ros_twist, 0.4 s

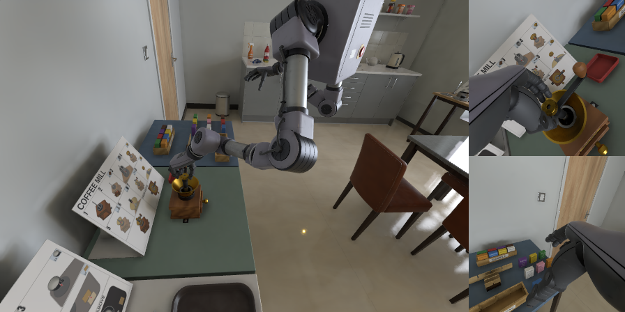R 441 -204 409, 29 49 -82, 96 -13 27, 96, tips 15 -12 123, 26 105 124, 5 106 125, -16 106 122, -40 102 103. L 284 446 191, -1 -1 -100, -88 -47 1, 36, tips 15 -22 125, 23 -72 125, 5 -72 125, -11 -40 66, -27 -37 59. Base. Camera -267 833 759, 50 -65 -57, -76 -65 6

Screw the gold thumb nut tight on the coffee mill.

right_twist: {linear: {x: 0.000, y: 0.000, z: 0.000}, angular: {x: 0.00, y: 0.00, z: 0.00}}
right_gripper: {position: 0.096}
right_thumb: {thumb_x: 0.000, thumb_y: 0.000, thumb_z: 0.000}
right_index: {index_x: 0.000, index_y: 0.000, index_z: 0.000}
right_middle: {middle_x: 0.000, middle_y: 0.000, middle_z: 0.000}
right_ring: {ring_x: 0.000, ring_y: 0.000, ring_z: 0.000}
right_little: {little_x: 0.000, little_y: 0.000, little_z: 0.000}
left_twist: {linear: {x: 0.003, y: 0.003, z: -0.001}, angular: {x: 0.00, y: -0.01, z: 2.18}}
left_gripper: {position: 0.028}
left_thumb: {thumb_x: 0.002, thumb_y: -0.003, thumb_z: 0.000}
left_index: {index_x: 0.001, index_y: 0.008, index_z: 0.000}
left_middle: {middle_x: 0.000, middle_y: 0.015, middle_z: 0.000}
left_ring: {ring_x: 0.000, ring_y: 0.000, ring_z: 0.000}
left_little: {little_x: 0.000, little_y: 0.000, little_z: 0.000}
cmd_vel: {linear: {x: 0.000, y: 0.000}, angular: {z: 0.000}}
